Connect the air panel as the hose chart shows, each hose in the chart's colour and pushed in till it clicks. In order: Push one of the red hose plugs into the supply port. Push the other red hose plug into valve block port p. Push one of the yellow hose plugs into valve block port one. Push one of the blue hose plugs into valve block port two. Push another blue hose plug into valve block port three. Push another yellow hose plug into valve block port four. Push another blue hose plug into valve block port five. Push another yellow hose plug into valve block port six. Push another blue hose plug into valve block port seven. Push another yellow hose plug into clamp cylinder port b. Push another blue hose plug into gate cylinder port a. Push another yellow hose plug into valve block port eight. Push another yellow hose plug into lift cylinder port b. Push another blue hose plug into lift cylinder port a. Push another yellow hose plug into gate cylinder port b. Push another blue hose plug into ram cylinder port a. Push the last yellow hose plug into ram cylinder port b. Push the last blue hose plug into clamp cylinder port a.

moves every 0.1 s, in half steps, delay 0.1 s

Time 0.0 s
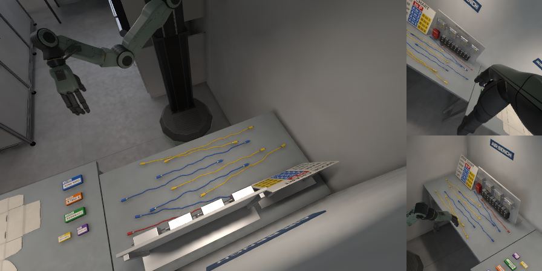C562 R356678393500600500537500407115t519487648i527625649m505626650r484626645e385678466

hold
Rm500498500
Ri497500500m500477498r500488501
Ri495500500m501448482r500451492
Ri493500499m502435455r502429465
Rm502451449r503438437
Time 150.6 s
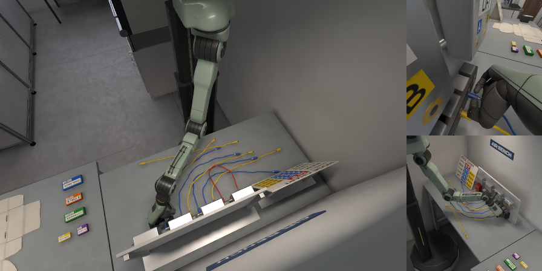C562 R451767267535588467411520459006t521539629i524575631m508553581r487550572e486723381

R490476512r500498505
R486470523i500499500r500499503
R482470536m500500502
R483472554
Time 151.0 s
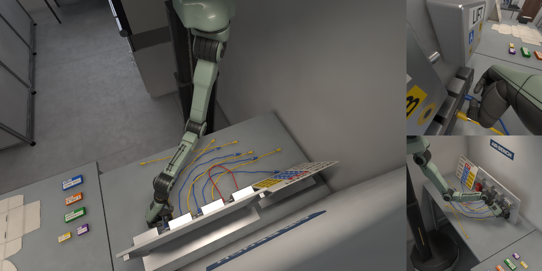C562 R448763269535588467411520459006t522539629i524574631m508553588r487548579e486723383

R487476565500496500500m500499502
R508484561500484500500
R529490552498472500500
R546496543498464500500
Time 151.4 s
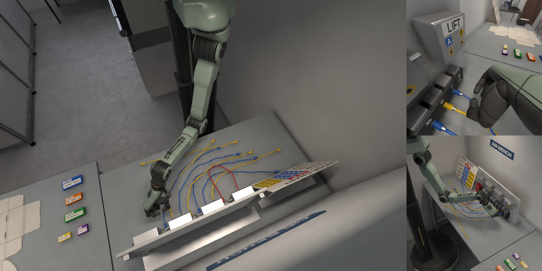C562 R447758282536588468413519455005t522539629i524574631m508552590r487549579e487727392

R556498541498462502500
R560498541498464502500
R560498541496464501500
R560498541496464501500
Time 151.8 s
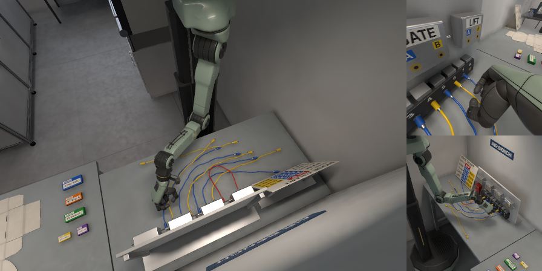C562 R458757292541588477428517433005t522539629i524574631m508552590r487549579e491731401

R555498537498466500500
R534498523500478500500
hold
hold
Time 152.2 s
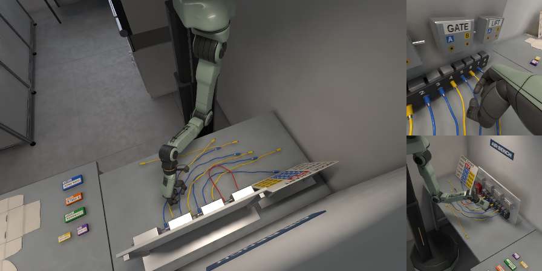C562 R469756300544588485444514418005t522539629i524574631m508552590r487549579e494732408

R500502498500500498500
R500500500
hold
B494500503
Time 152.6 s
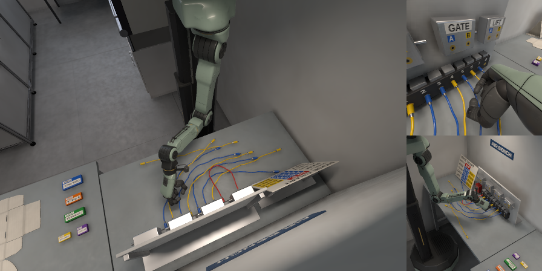C562 R469756300545588485445515418005t522539629i524574631m508552590r487549579e494732408

B483500507
B472500516
B462499525
R501496506 B454498529
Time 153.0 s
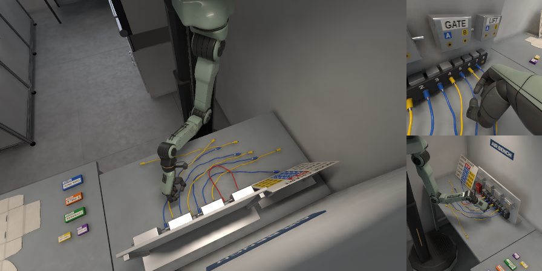C562 R467757305545588486445515418005t522539629i524574631m508552590r487549579e491732414

R502498502 B448498530
B445497530
B444497530
B447497527
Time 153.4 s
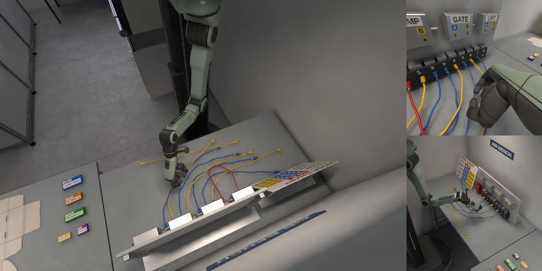C562 R470756324546588489452515414005t522539629i524574631m508552590r487549579e485732434

B451497523
B458498519
R499502496 B468498513
R499502496 B479498508
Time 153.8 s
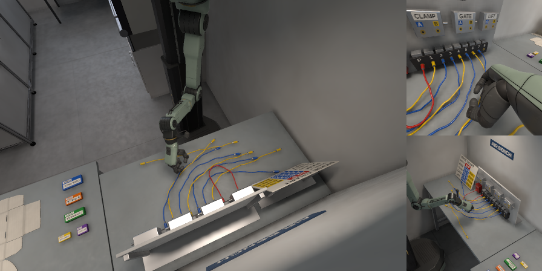C562 R470756343547588492458514410005t522539629i524574631m508552590r487549579e478732453

B490498502
hold
hold
hold
